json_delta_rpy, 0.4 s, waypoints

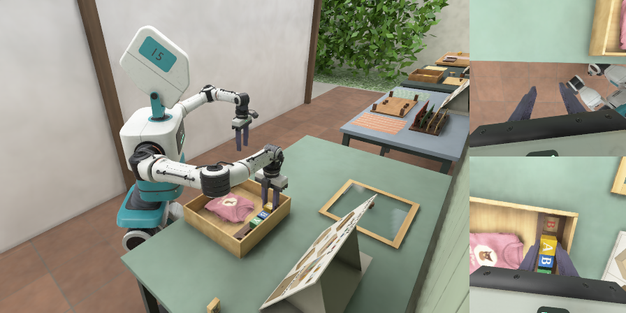R 513 -193 56, 0 -1 -100, 72 -69 0, 39. L 425 231 136, 0 0 -100, -56 -83 1, 60. Base. Camera 352 -1090 801, 2 88 -48, 100 -4 -3

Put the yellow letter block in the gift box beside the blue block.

{"right": {"position": {"x": 1.5, "y": -1.9, "z": -2.8}, "grip": 0.23}}
